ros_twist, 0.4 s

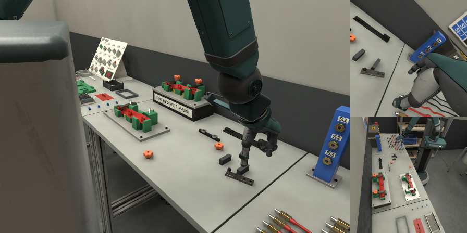R 135 -492 135, 2 -2 -100, 9 -100 2, 46, tips 15 6 124, 15 91 125, 6 44 74. Base. Camera -200 -120 445, 83 -37 -42, -39 -92 3

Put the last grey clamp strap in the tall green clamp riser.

twist: {linear: {x: 0.000, y: 0.000, z: 0.000}, angular: {x: 0.00, y: 0.00, z: 0.00}}
gripper: {position: 0.037}
thumb: {thumb_x: 0.000, thumb_y: 0.011, thumb_z: 0.000}
index: {index_x: 0.000, index_y: -0.016, index_z: 0.000}
middle: {middle_x: 0.000, middle_y: 0.000, middle_z: 0.000}
cmd_vel: {linear: {x: 0.000, y: 0.000}, angular: {z: 0.000}}
